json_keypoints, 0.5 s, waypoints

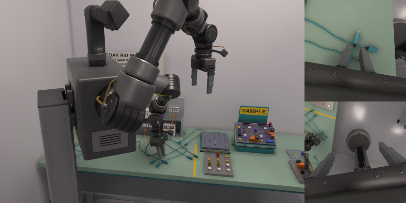R 457 -29 559, 0 0 -100, 0 -100 0, 110. L 444 342 47, 13 -20 -97, -83 -55 0, 23. Base. Camera -119 -993 883, 33 88 -33, 94 -35 0
{"right": {"points": [456.7, -29.6, 678.6, 456.7, 35.5, 558.7, 456.8, -94.5, 558.6]}, "left": {"points": [428.5, 365.4, 163.3, 425.8, 329.8, 46.7, 461.5, 353.5, 46.5]}, "base": [0.0, 0.0, 0.000]}

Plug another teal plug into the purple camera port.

{"right": {"points": [456.2, -28.5, 678.5, 456.2, 36.6, 558.6, 456.2, -93.4, 558.5]}, "left": {"points": [447.8, 335.7, 134.9, 439.4, 309.7, 16.1, 475.1, 333.3, 16.1]}, "base": [0.1, 0.0, 0.001]}
